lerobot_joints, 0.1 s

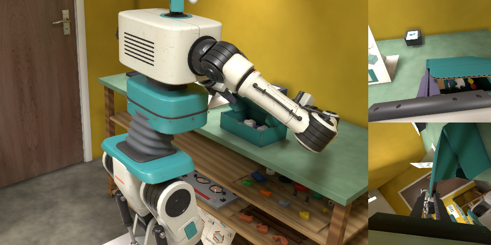R joints 36 56 -57 91 159 -64 25, 418 -105 195, -4 100 0, -65 -3 -76, 28. L joints 70 33 -102 133 13 -97 107, 450 101 118, 76 1 -65, 6 -100 6, 2. Torso joints 375. Base. Camera -722 -1060 722, 57 72 -40, 79 -61 4
{"right_j1.pos": 35.9, "right_j2.pos": 56.3, "right_j3.pos": -56.7, "right_j4.pos": 91.0, "right_j5.pos": 158.9, "right_j6.pos": -63.6, "right_j7.pos": 25.3, "right_grip.pos": 22, "left_j1.pos": 69.7, "left_j2.pos": 33.0, "left_j3.pos": -102.4, "left_j4.pos": 132.7, "left_j5.pos": 13.0, "left_j6.pos": -97.0, "left_j7.pos": 106.7, "left_grip.pos": 1, "t1.pos": 374.5, "forward.pos": 0.0, "left.pos": 0.0, "turn_left.pos": 0.0}

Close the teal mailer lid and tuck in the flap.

{"right_j1.pos": 32.7, "right_j2.pos": 52.5, "right_j3.pos": -51.9, "right_j4.pos": 92.8, "right_j5.pos": 153.5, "right_j6.pos": -61.1, "right_j7.pos": 29.3, "right_grip.pos": 0, "left_j1.pos": 69.7, "left_j2.pos": 33.3, "left_j3.pos": -102.3, "left_j4.pos": 132.4, "left_j5.pos": 13.9, "left_j6.pos": -96.3, "left_j7.pos": 106.3, "left_grip.pos": 0, "t1.pos": 374.9, "forward.pos": 0.0, "left.pos": 0.0, "turn_left.pos": 0.0}
